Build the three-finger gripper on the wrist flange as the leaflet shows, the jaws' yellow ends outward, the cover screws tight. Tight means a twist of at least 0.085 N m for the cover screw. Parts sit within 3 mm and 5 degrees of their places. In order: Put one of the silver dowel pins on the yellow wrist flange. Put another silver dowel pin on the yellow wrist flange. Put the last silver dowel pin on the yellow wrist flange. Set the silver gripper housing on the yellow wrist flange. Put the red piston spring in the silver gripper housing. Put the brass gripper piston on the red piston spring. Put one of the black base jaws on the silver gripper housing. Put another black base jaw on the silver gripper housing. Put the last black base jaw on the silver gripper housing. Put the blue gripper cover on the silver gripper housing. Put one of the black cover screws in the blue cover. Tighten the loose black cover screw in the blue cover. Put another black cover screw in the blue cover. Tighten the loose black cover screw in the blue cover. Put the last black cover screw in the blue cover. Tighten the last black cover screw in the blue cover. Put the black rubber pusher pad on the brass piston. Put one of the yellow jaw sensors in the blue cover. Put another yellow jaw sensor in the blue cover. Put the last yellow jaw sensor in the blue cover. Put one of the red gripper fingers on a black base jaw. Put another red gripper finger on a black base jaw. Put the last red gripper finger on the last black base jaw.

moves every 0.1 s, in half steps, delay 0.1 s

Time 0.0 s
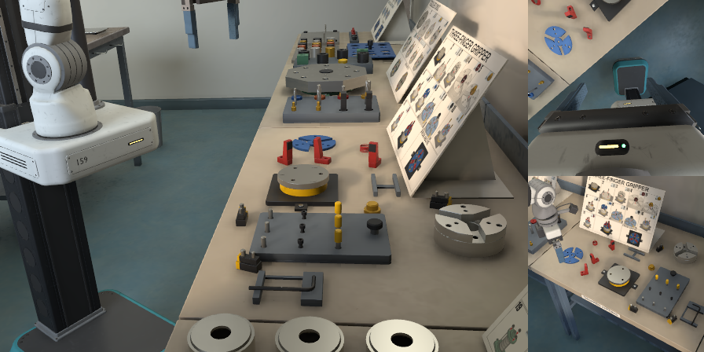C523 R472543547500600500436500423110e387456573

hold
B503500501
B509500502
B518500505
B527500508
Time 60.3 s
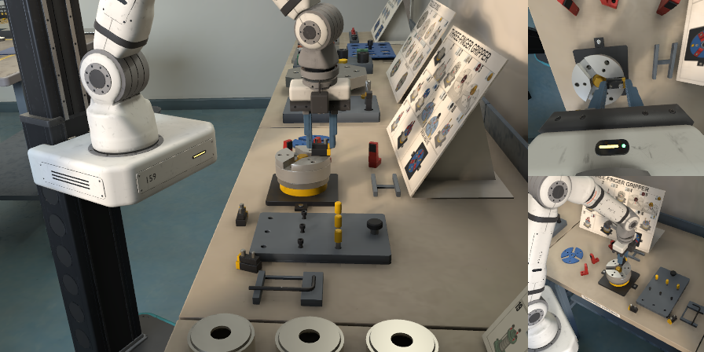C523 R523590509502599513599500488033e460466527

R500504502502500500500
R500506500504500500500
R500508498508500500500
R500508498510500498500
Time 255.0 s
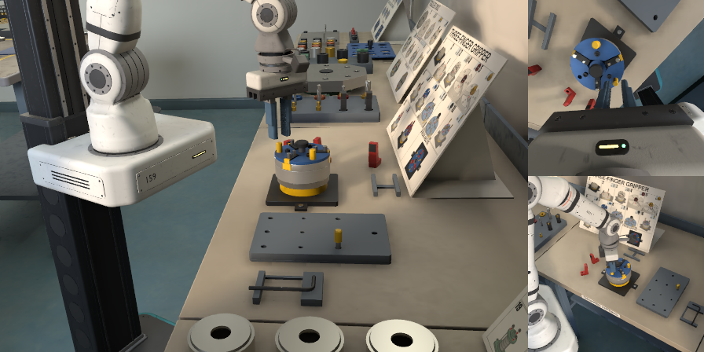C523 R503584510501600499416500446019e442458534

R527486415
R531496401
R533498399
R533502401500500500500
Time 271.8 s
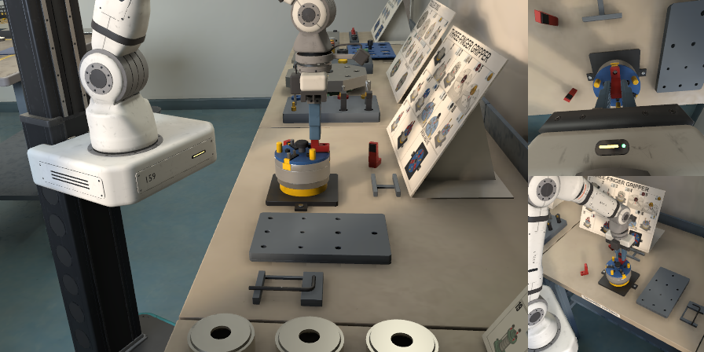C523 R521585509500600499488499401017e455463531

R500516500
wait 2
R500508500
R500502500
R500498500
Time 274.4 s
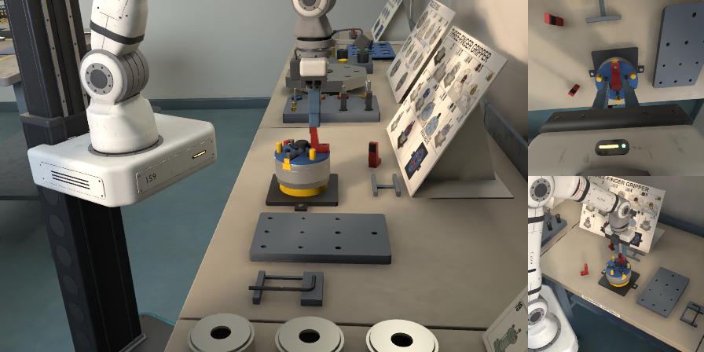C523 R521578509499600500488500401024e450461533

R489474536500518500500
R485488544500520500500
R480498559500524500500
R474506573500528500500
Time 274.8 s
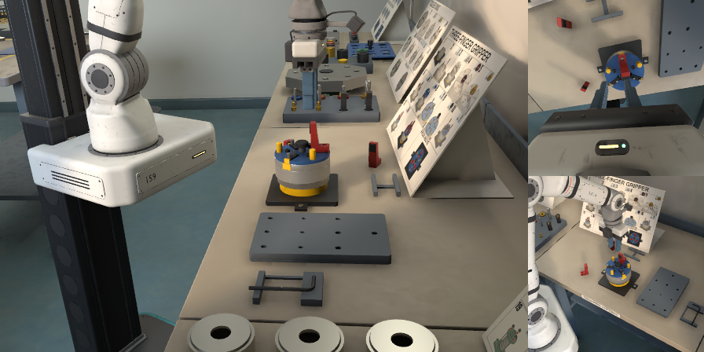C523 R519571514500600500477499403029e444459537

R473514587502532500500
R473524591502534500500
R473540587500536500500
R475554581500538500500
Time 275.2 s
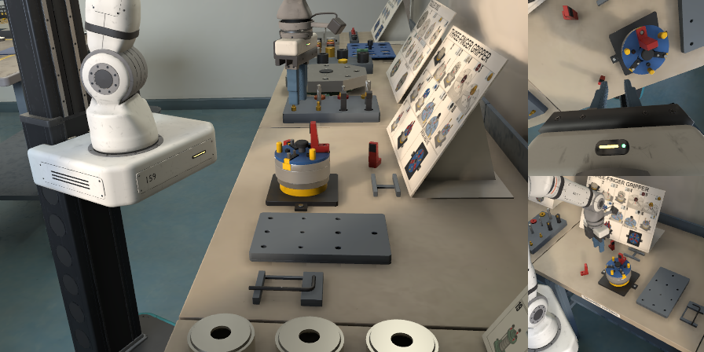C523 R513573533500600500454500411029e440457542

R480570565502536500500
R485578546502534498500
R491572526502528498500
R494558514500522500500
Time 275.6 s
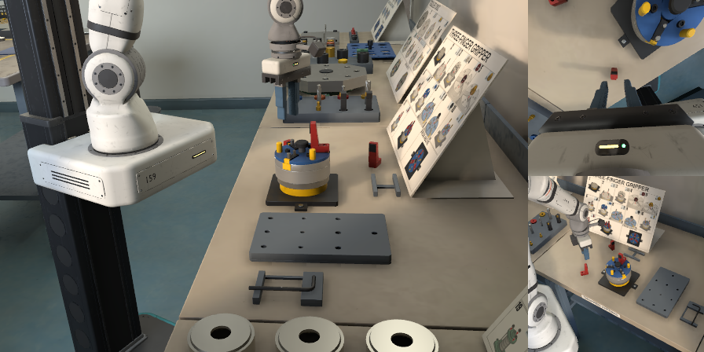C523 R509587547500600500432500426029e446459545

R496542506500516500500
R500526502500510500500
R500512500
hold
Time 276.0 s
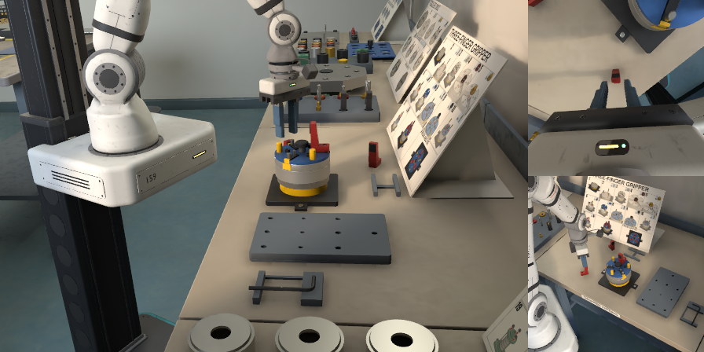C523 R508596549500600500424500435029e454462546

hold
R500500500
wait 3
R500510500
R500520500502500500500
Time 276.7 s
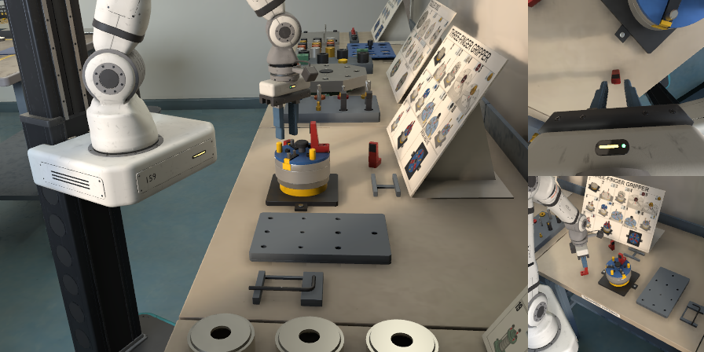C523 R508597549500600500424500436029e454462546

R500526500
R500528500
R498528500
R498528500
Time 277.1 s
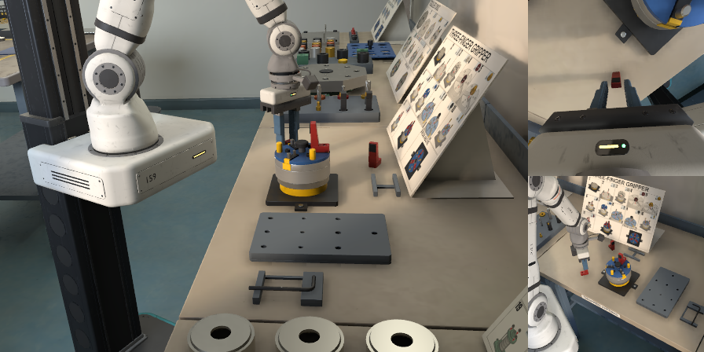C523 R508602549500600501424500436029e459464546

R500520498
R500512500
R500506500
hold
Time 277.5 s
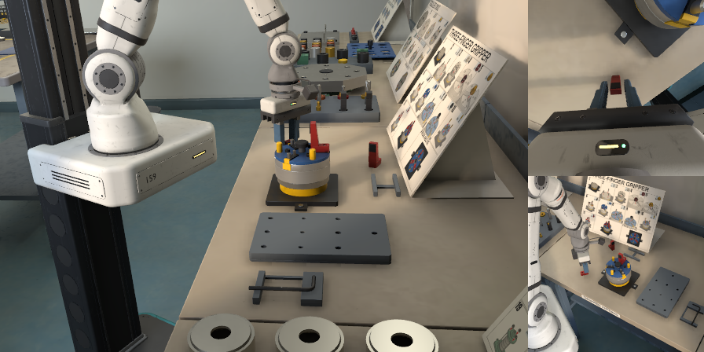C523 R508607549500600501424500436029e463466546

hold
R500498500500500500479
hold
hold
R500500500
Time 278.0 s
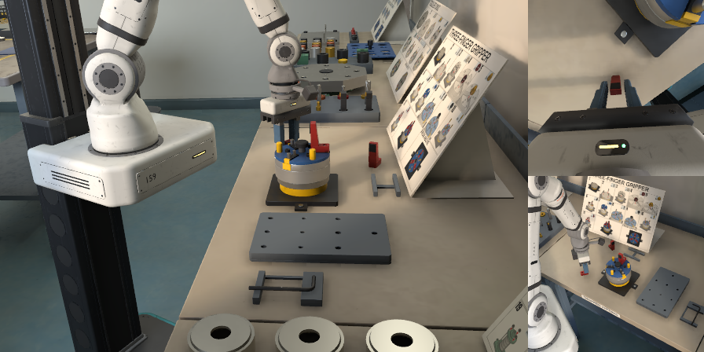C523 R508607549500600501424500436029e463466546

hold
hold
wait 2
R500484500500502500500
R500462498500506500500
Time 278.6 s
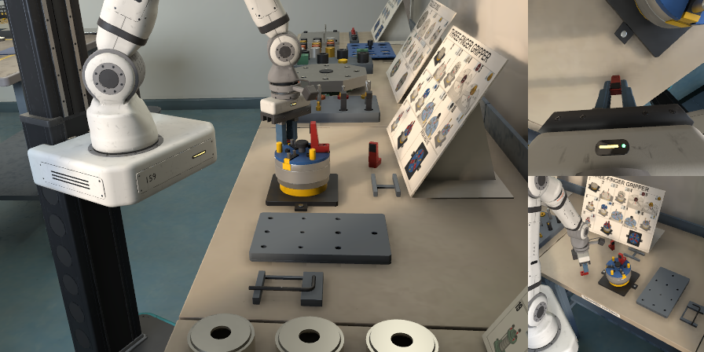C523 R508607549500600501424500436017e463466546

R500432488500510500500
R501412476500516500500
R505408456500518500500
R508416438500518500500
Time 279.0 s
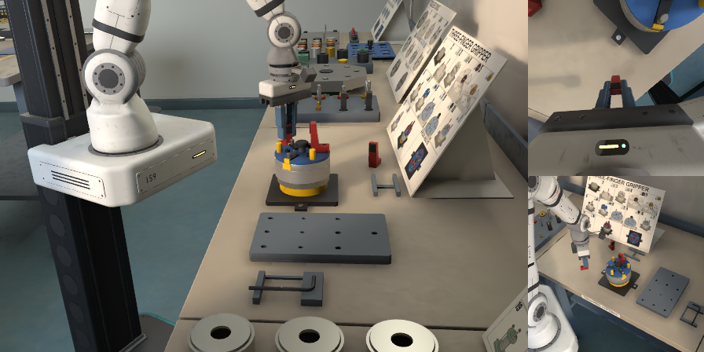C523 R508597547500600501420501440017e452461545

R509434420498520500500
R511450408498520500500
R511470408498518502500
R511484416498514502500
